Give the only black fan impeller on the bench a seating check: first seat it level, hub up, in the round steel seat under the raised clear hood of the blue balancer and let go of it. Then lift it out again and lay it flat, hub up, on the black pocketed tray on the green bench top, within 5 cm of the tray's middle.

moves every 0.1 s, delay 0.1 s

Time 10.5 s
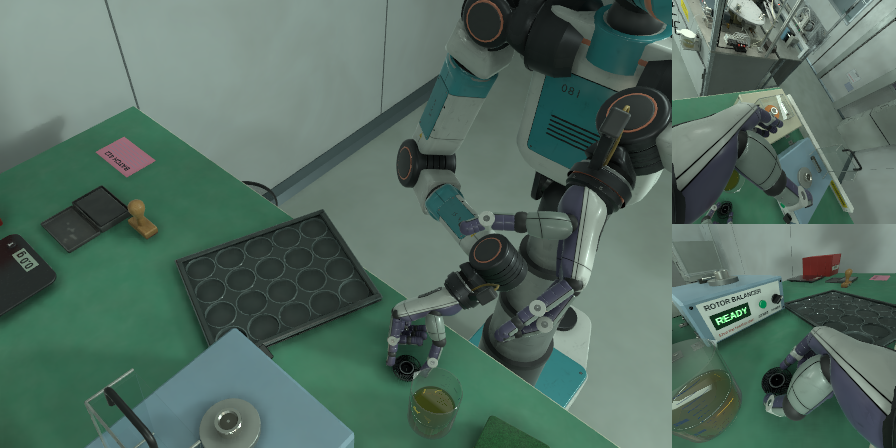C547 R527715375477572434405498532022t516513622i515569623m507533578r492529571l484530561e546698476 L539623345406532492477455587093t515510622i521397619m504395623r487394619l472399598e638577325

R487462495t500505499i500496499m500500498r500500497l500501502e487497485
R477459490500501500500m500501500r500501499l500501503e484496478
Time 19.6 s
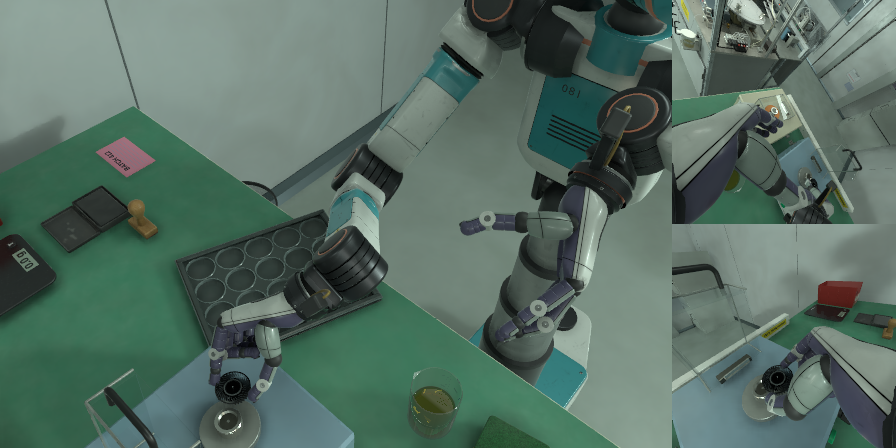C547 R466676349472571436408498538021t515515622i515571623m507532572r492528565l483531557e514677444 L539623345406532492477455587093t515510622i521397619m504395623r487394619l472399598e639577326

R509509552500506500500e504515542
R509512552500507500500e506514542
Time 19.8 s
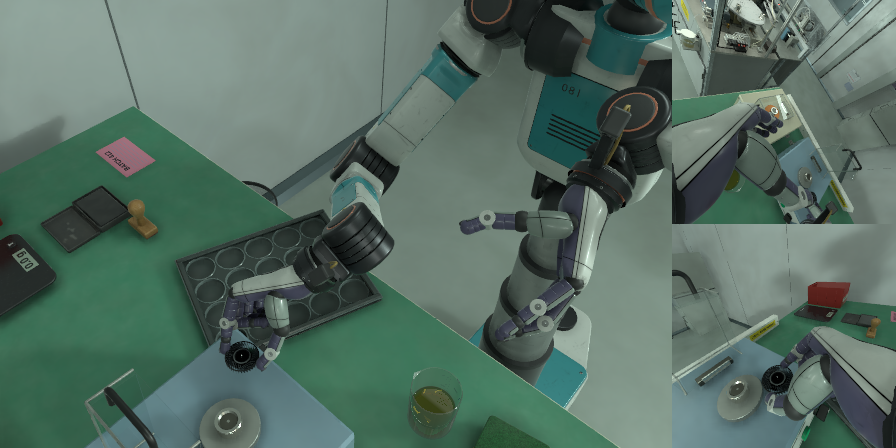C547 R469677360470571437409498542021t515515622i515571623m507532571r492528565l483531557e514680453 L539623345406532492477455587093t515510622i521397619m504395623r487394619l472399598e639577326

R509515552500507500500e508512543
R509519551500507500500e510510545
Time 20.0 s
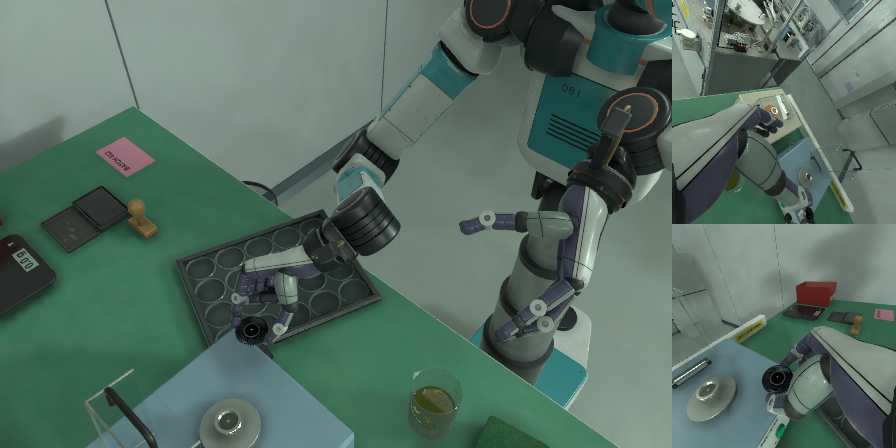C547 R471679372467571438411498546021t515515622i515571623m507532570r492529564l483531556e515683462 L539623345406532492477455587093t515510622i521397619m504395623r487394619l472399598e639577325

R510521550501507500500e513507546
R510522549501507500500e515505546
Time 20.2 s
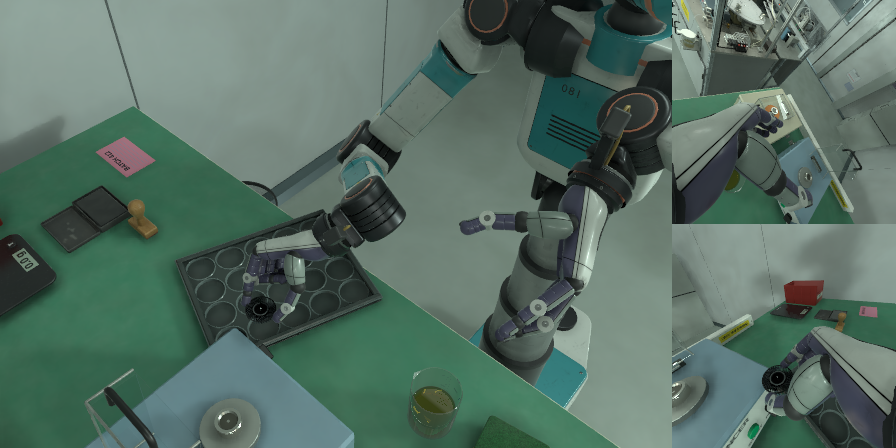C547 R473683383464571440414498550021t515515622i515571623m507532570r492529564l483531556e518686472 L539623345406532492477455587093t515510622i521397619m504395623r487394619l472399598e639577326

R509526548500507500500e516503547
R508530546500506500500e517500547
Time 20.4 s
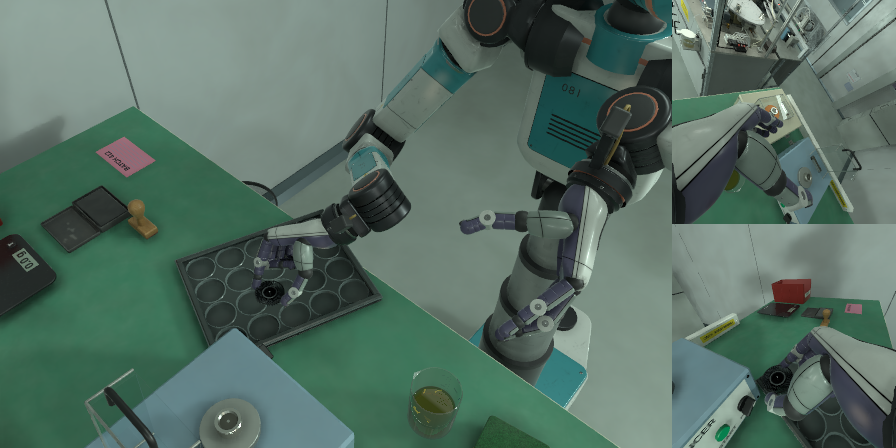C547 R475688394460571442416498555021t515515622i515571623m507532570r492529564l483531556e521687483 L539623345406532492477455587093t515510622i521397619m504395623r487394619l472399598e639577326

R507532542500506500500e518497543
R507532537500505500500e517496536
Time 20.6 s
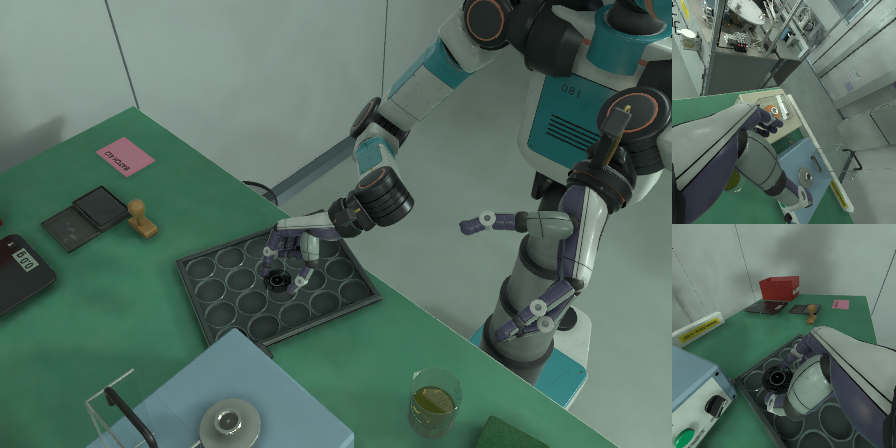C547 R477695405458571444419498558021t515515622i515571623m507532570r492529564l483531556e525687494 L539623345406532492477455587093t515510622i521397619m504395623r487394619l472399598e639577326

R505526526501504500500e514497525
R503519514e509498513
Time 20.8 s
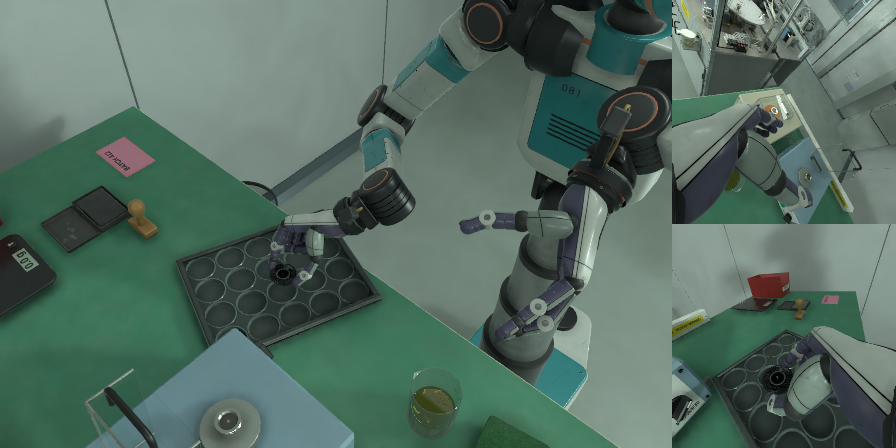C547 R478702413456571445421498562021t515515622i515571623m507532570r492529564l483531556e529686502 L539623345406532492477455587093t515510622i521397619m504395623r487394619l472399598e639577326

R501510506500501500500
hold
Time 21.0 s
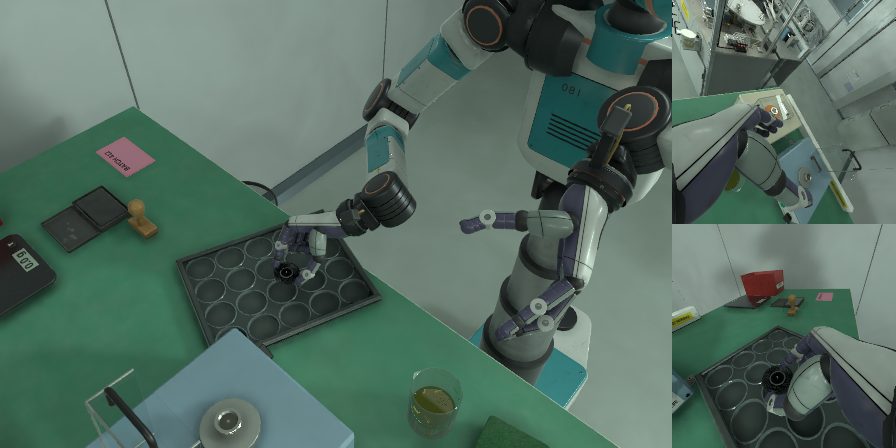C547 R479706417455571446422498563022t515515622i515571623m507532570r492529564l483531556e531685505 L539623345406532491477455587093t515510622i521397619m504395623r487394619l472399598e639577326

hold
hold
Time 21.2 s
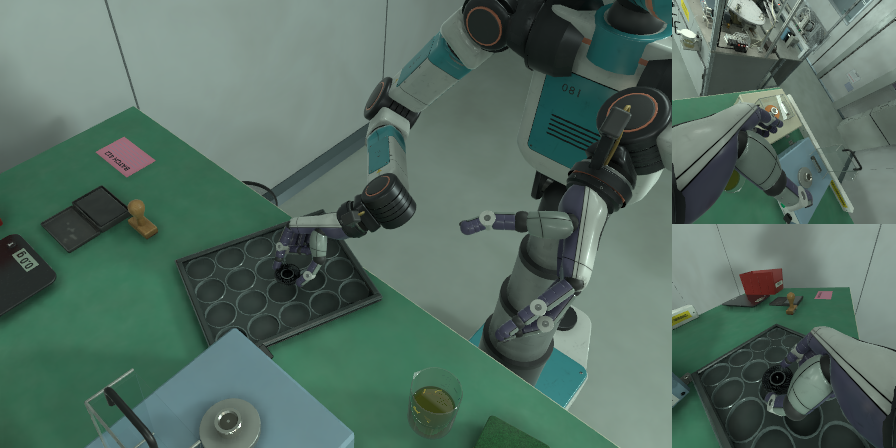C547 R479707417455571446422498563022t515515622i515571623m507532570r492529564l483531556e532685506 L539623345406532491477455587093t515510622i521397619m504395623r487394619l472399598e638577326

R496504497
R491508494
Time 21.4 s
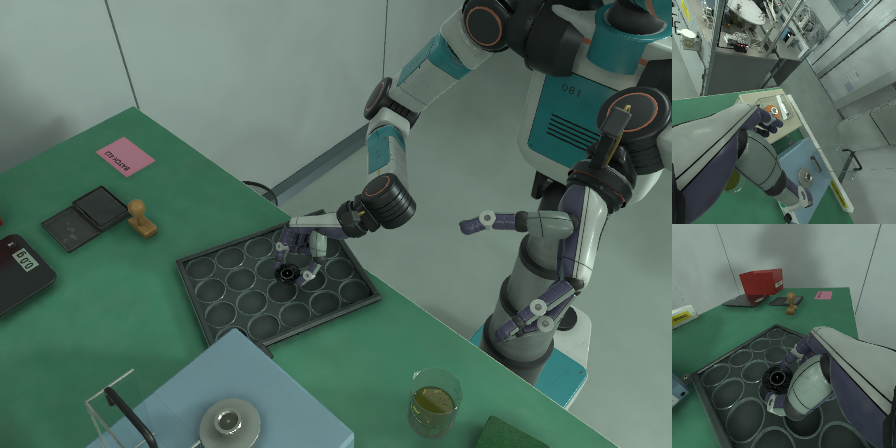C547 R479708417455571446423498563022t515515622i515571623m507532570r492529564l483531556e531685506 L539623345406532491477455587093t515510622i521397619m504395623r487394619l472399598e638577326

R491512494
R494514496
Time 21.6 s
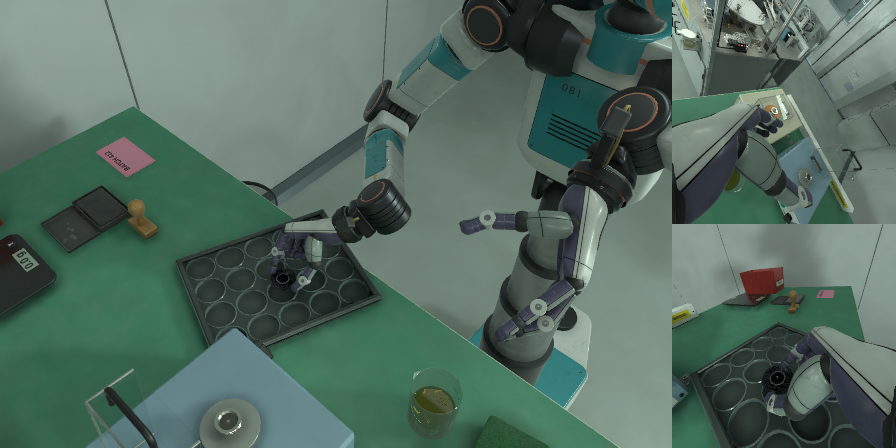C547 R476710415455571446423498563022t515515622i515571623m507532570r492529564l483531556e531686504 L539623345406532491477455587093t515510622i521397619m504395623r487394619l472399598e638577326

R498511499
R500507500
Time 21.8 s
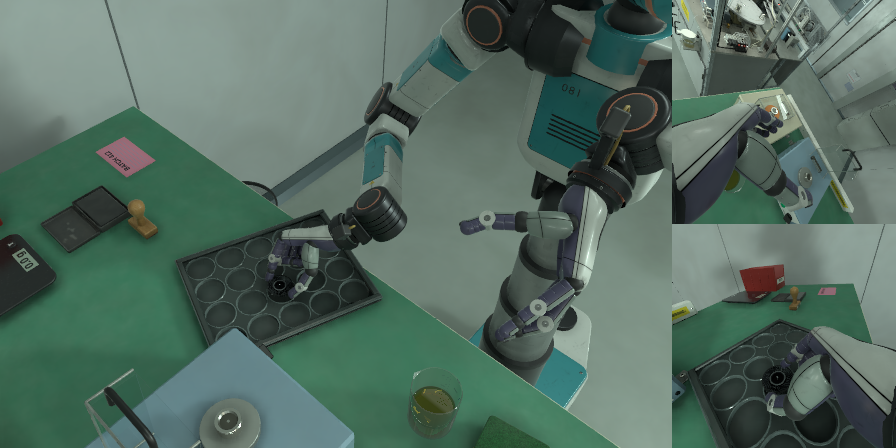C547 R475713415455571446423498563022t515515622i515571623m507532570r492529564l483531556e532686503 L539623345406532491477455587093t515510622i521397619m504395623r487394619l472399598e638577326

hold
hold
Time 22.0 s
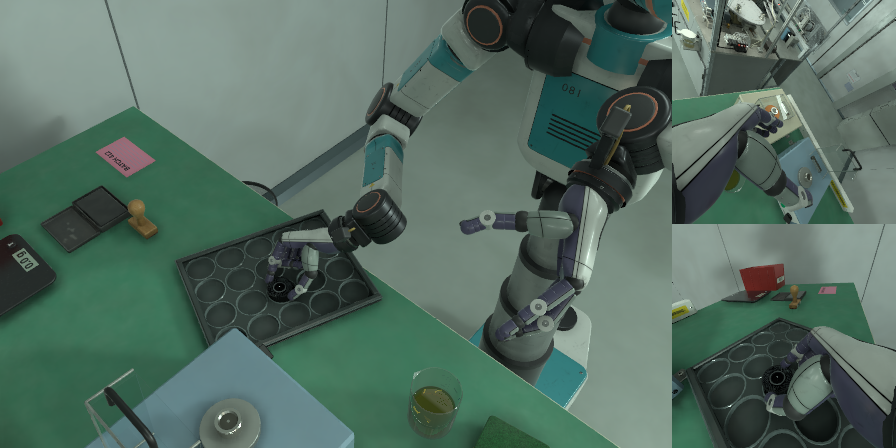C547 R475714415454571446423498563021t516515622i515571623m507532570r492529564l483531556e532686503 L539623345406532491477455587093t515510622i521397619m504395623r487394619l472399598e638577326

R500501500
L500500500
Rt499506499i501493499
Rt499502500i500498500
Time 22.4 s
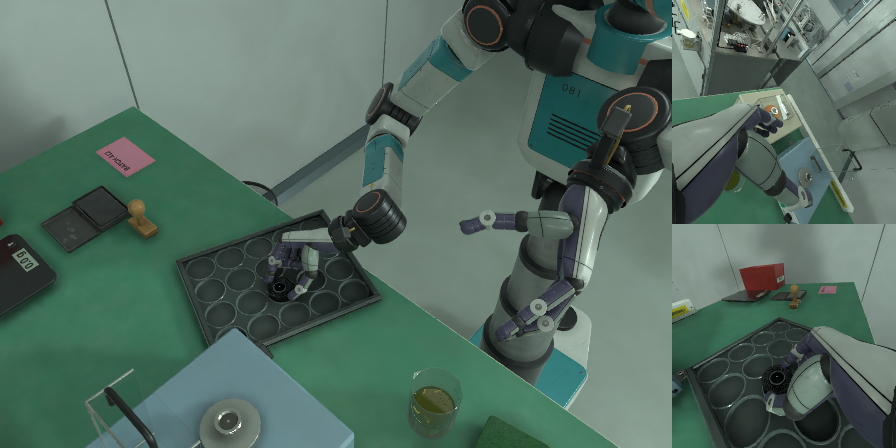C547 R475714415455571446423498563021t516515622i515571623m507532570r492529564l483531556e532686504 L539623345406532491477455587093t515510622i521397619m504395623r487394619l472399598e638577326

Rt500499500i500501500r500500501
Rr500500501
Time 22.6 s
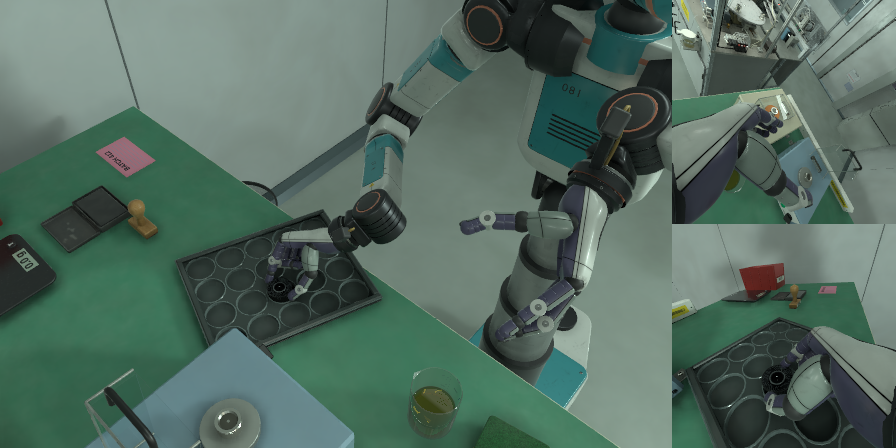C547 R475714415455571446423498563022t516515622i515572623m507532570r492529564l483531556e532686504 L539623345406532491477455587093t515510622i521397619m504395623r487394619l472399598e638577325

Rt500499500i500501500r500500499
Rt499498500r500500499
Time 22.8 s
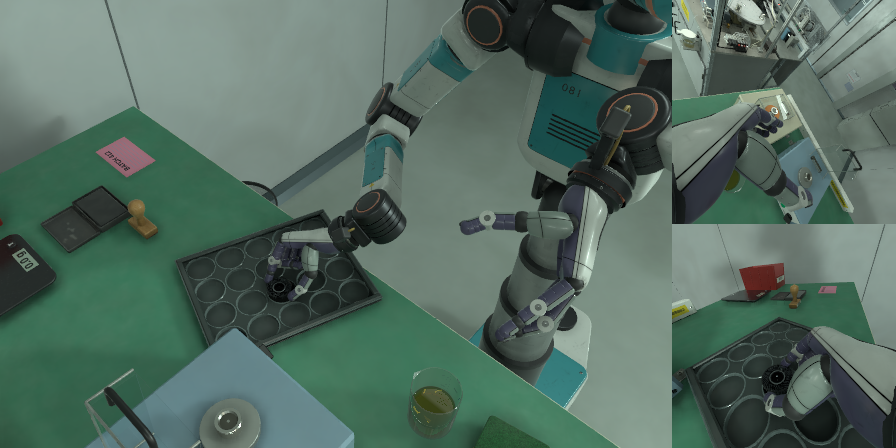C547 R475714415455571446423498563023t517515622i515573623m507532570r492529565l483531557e532686504 L539623345406532491477455587093t515510622i521397619m504395623r487394619l472399598e638577325

Rt499496500i500503500
Rt498492500i500508500m500500504r500500503l500499504
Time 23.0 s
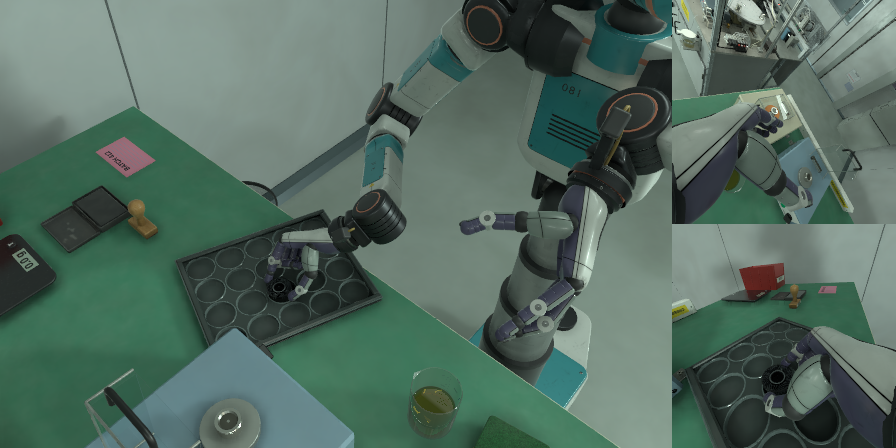C547 R475714415455571446423498563024t517514622i515574623m507532570r492529565l483531557e532686504 L539623345406532491477455587093t515510622i521397619m504395623r487394619l472399598e638577325

Rt497490500i500510500m500501507r499501507l500500504
Rm500502509r499501505l499500509
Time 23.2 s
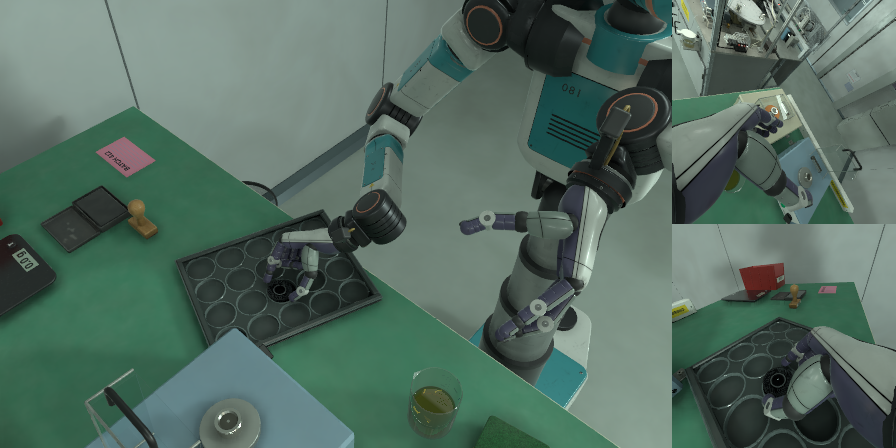C547 R475714415455571446423498563031t517510622i515579623m507532572r492529567l483531558e532686503 L539623345406532491477455587093t515510622i521397619m504395623r487394619l472399598e638577325

R500498500t499497500i500505500m499502509l500500505
R501492502i500503500m499503509r500501503l500500506e496498501
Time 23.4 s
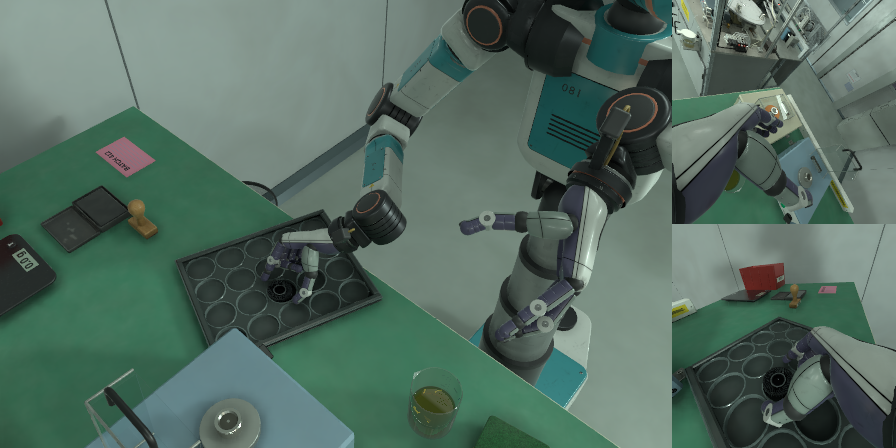C547 R475714415455571446423498563039t515505622i515584623m507534577r492530571l482531563e532687503 L539623345406532491477455587093t515510622i521397619m504395623r487394619l472399598e638577325

R503484505t500499500i500504499m499502507r500501503l500500505e495496505
R511476514499500501500t500501500r500501503e498492514
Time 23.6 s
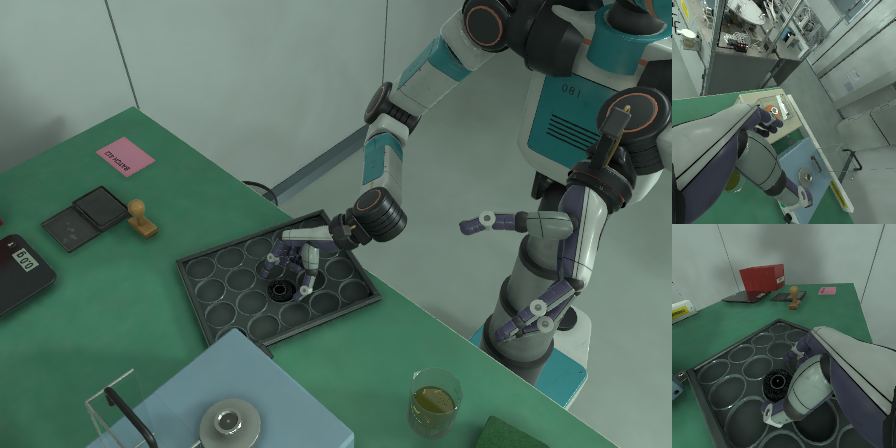C547 R476712415455571446423498563040t515505622i515585623m506535583r492530573l482531565e532686504 L539623345406532491477455587093t515510622i521397619m504395623r487394619l472399598e638577326

R519471523t500499500i500503500m500501502r500501503e503488524
R524473529498500502500t500501500i500502500m500501502r500501503l500501502e507485530
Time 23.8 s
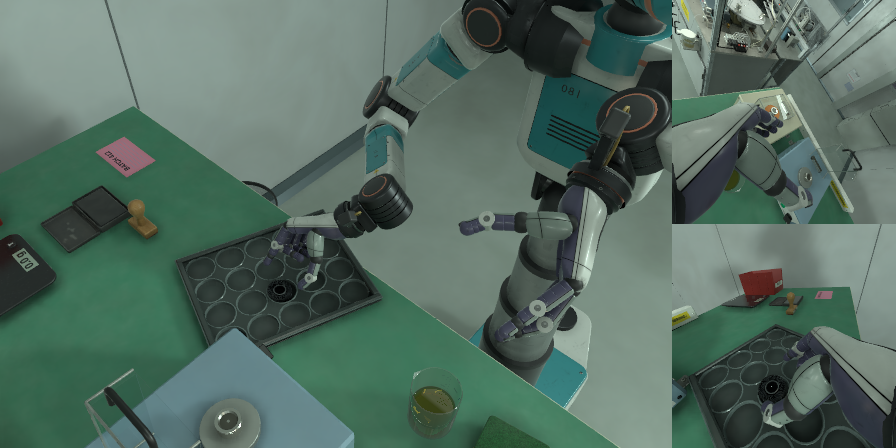C547 R479706419454570446423498563042t515505622i515588622m506536585r492531575l482531568e531685507 L539623345406532492477455587093t515510622i521397619m504395623r487394619l472399598e638577326

R525479531498500502500i500502500e509483533
R520485525m500500501l500501502e508486527
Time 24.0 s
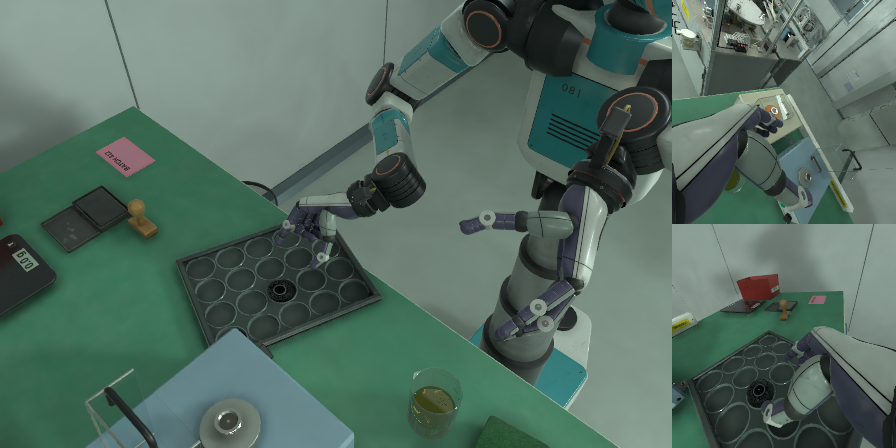C547 R484701426453569445422498563043t515505622i515589622m506536586r492531577l482531569e533681514 L539623345406532492477455587093t515510622i521397619m504395623r487394619l472399598e638577326

R515490517499500501500l500501502e506490517
R508496508e503495509
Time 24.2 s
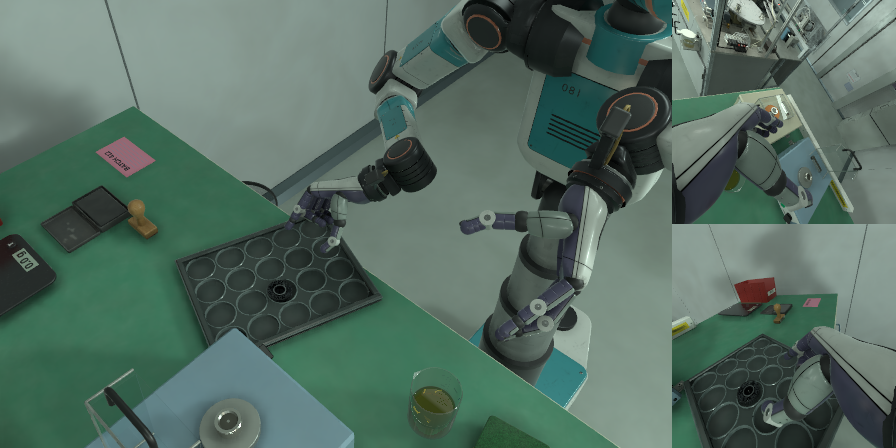C547 R489698431453568444422498563043t515505622i515590622m506537587r492532578l482531570e534678520 L539623345406532492477455587093t515510622i521397619m504395623r487394619l472399598e638577326

R502499502e501499502
Re500500499
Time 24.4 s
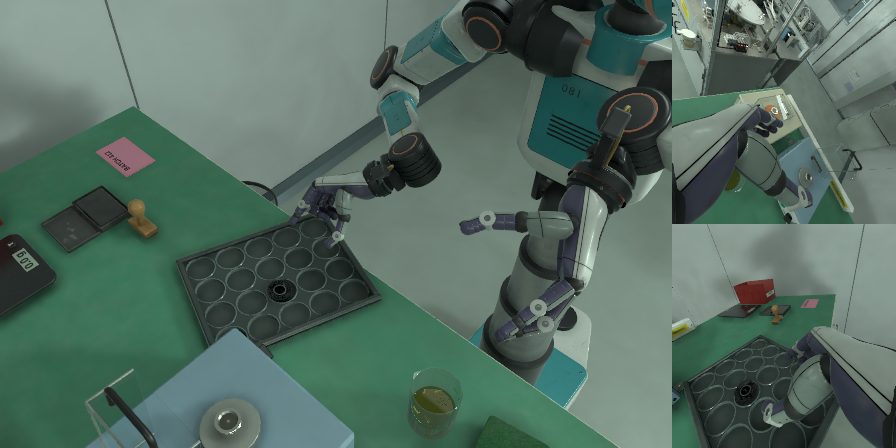C547 R490697432453568444422498563043t515505622i515590622m506536587r492532578l482532570e535676522 L539623345406532491477455587093t515510622i521397619m504395623r487394619l472399598e639577326

hold
hold
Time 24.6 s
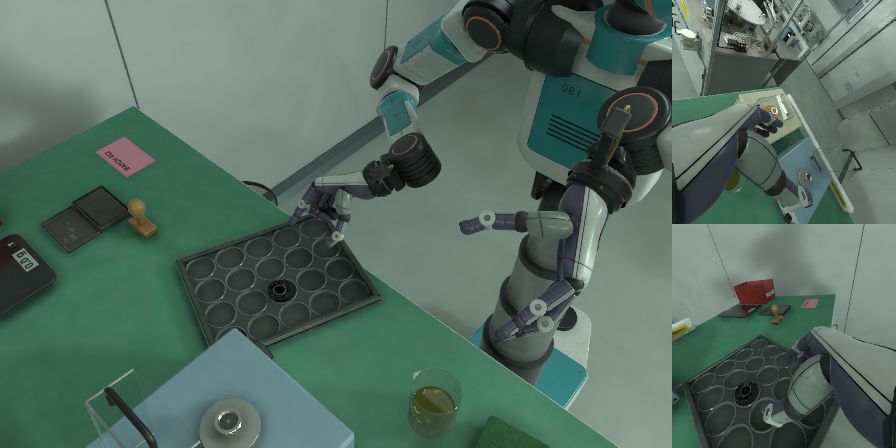C547 R490697432453568444422498563043t515505622i515590622m506536587r492532578l482532571e535676522 L539623345406532491477455587093t515510622i521397619m504395623r487394619l472399598e639577326

hold
hold
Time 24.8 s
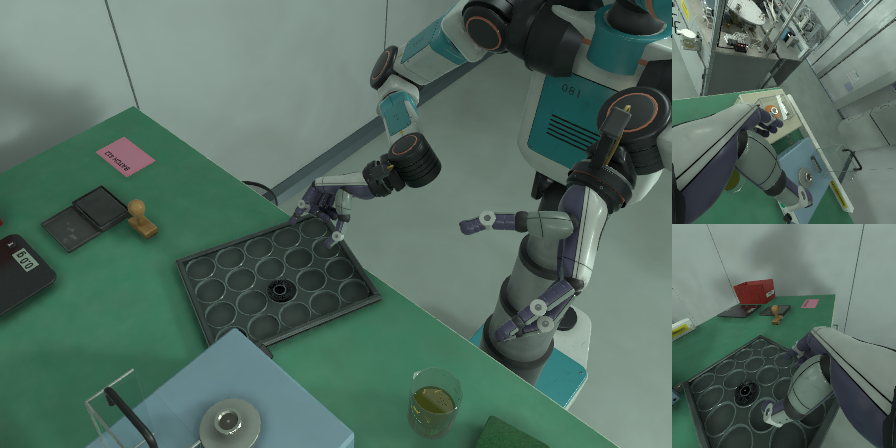C547 R490697432453568444422498563043t515505622i515590622m506536587r492532578l482532571e535676522 L539623345406532491477455587093t515510622i521397619m504395623r487394619l472399598e638577326

hold
hold
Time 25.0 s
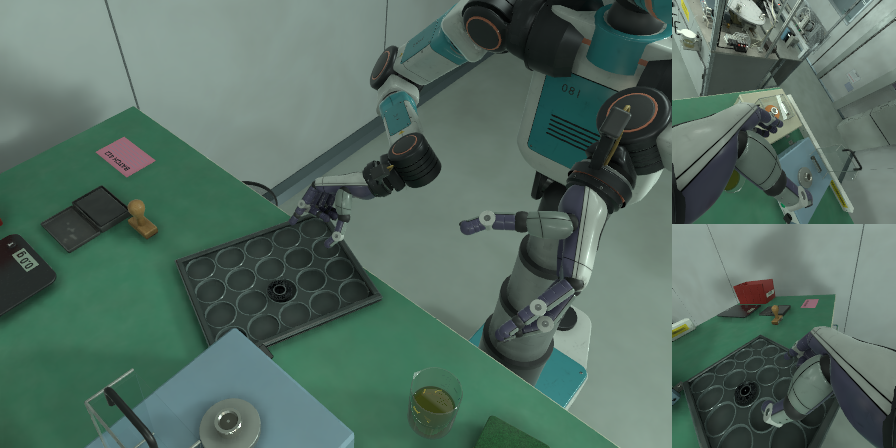C547 R490697432453568444422498563043t515505622i515590622m506536587r492532578l482532571e535676522 L539623345406532491477455587093t515510622i521397619m504395623r487394619l472399598e638577326

hold
hold
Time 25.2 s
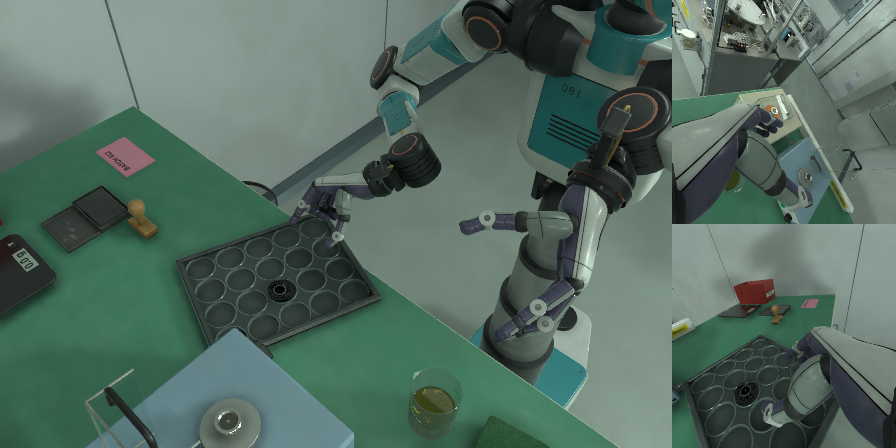C547 R490697432453568444422498563043t515505622i515590622m506536587r492532578l482532571e535676522 L539623345406532491477455587093t515510622i521397619m504395623r487394619l472399598e638577326

done
